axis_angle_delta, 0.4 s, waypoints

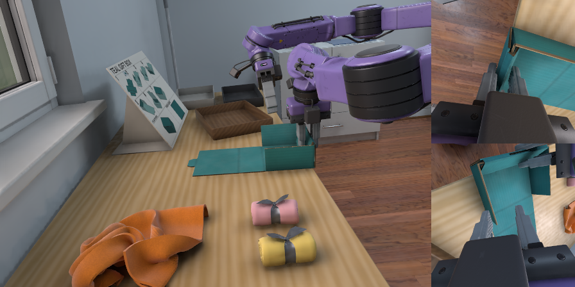R 588 -82 896, -27 51 -82, -19 80 56, 38. L 478 15 828, 4 -18 -98, 93 38 -3, 22. Base. Camera 364 884 1172, 36 -86 -35, -93 -35 -11

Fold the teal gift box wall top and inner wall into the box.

right position: -5.2 -1.0 -1.4; rotation: -0.28 0.22 0.94 10.6
left position: -0.3 -0.1 -0.2; rotation: 0.04 0.07 1.00 1.7; gripper: 2.1
base: 0.0 0.0 0.0
